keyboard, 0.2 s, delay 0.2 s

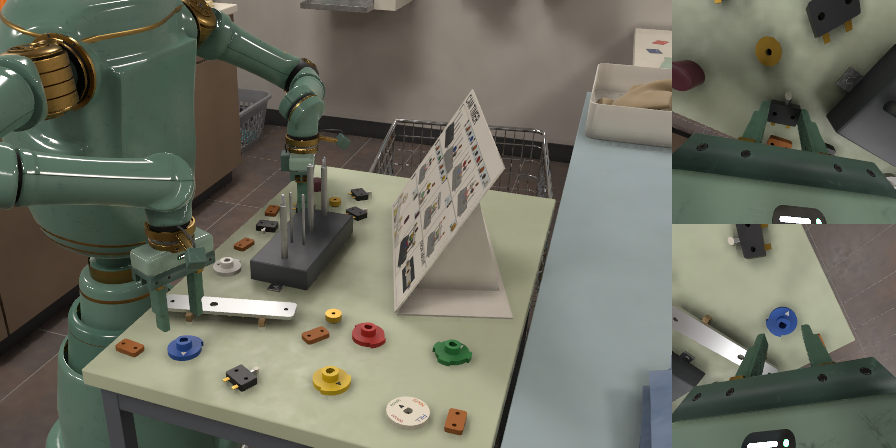R -228 594 904, 0 100 0, -68 0 -73, 48. L -66 641 1404, 0 100 0, -2 0 -100, 40. Base. Camera 662, 0 44 90, 100 0 0

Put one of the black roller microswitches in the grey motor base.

L> r23 q3 x12
